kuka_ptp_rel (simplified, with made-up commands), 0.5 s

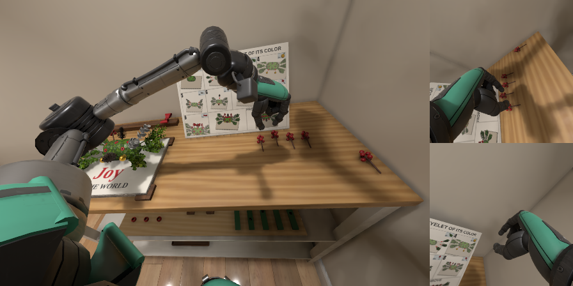R joints 141 -7 -91 50 68 -65 57, 679 147 1197, 50 8 -86, 85 13 51, 11, tips 15 29 124, 15 65 125, 6 44 74, -10 40 66, -21 39 59. L joints 104 63 -71 122 82 -67 12, 521 133 941, 15 5 -99, -69 72 -7, 11, tips 15 -29 125, 15 -65 126, 7 -43 74, -10 -40 66, -22 -39 60. Torso joints 131. Base. Head 34 28. Camera 199 51 1171, 57 49 -66, 54 -83 -16

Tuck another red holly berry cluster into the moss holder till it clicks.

R: PTP_REL {A1 -0.10, A2 0.04, A3 -0.05, A4 0.07, A5 -0.03, A6 0.05, A7 0.06}
R: GRIP(10.6)
L: PTP_REL {A1 -1.05, A2 -22.22, A3 -3.98, A4 -16.99, A5 -3.91, A6 0.92, A7 4.22}
L: GRIP(10.8)
